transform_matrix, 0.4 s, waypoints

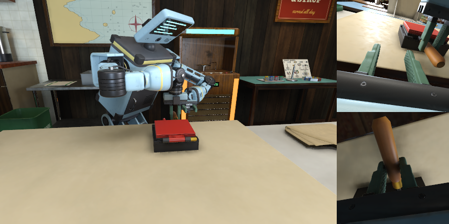R 414 -149 50, 0 0 -100, 74 67 0, 24. L 428 -18 56, 67 -74 0, -74 -67 0, 45. Base. Camera 901 -883 373, -55 77 -32, 81 59 0
right matrix: -0.671 0.742 0.003 0.414 0.742 0.671 0.002 -0.149 -0.001 0.003 -1.000 0.050; gripper: 0.024
left matrix: -0.002 -0.744 0.668 0.428 -0.002 -0.668 -0.744 -0.018 1.000 -0.003 0.000 0.056; gripper: 0.045
base: 0.000 0.000 0.000

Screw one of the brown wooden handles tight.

right matrix: -0.667 0.745 0.003 0.416 0.745 0.667 0.002 -0.152 -0.001 0.003 -1.000 0.050; gripper: 0.000
left matrix: -0.002 -0.744 0.668 0.429 -0.002 -0.668 -0.744 -0.017 1.000 -0.003 0.000 0.056
